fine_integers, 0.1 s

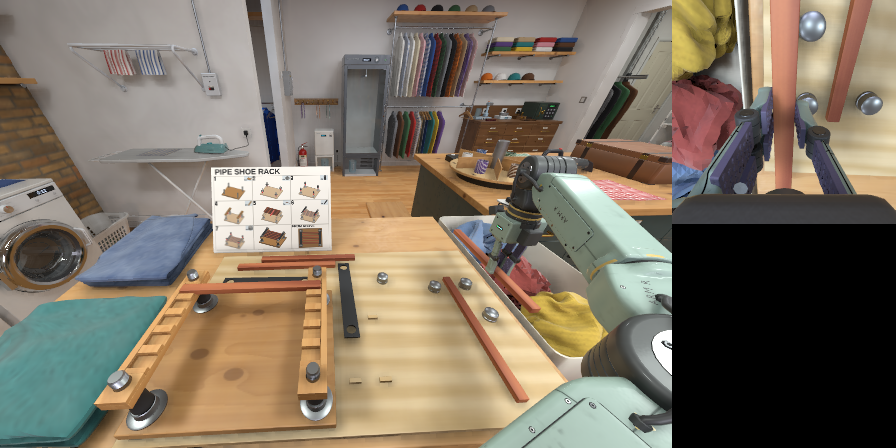R 524 -555 116, 0 0 -100, 22 98 0, 19. Base. Camera 241 -27 510, 81 -26 -52, -31 -95 0
52380,-55485,11639,3489,31172,-57,1904,0,0,0

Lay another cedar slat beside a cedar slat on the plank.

52595,-54504,12739,3096,31293,21,22,-6,-1,0
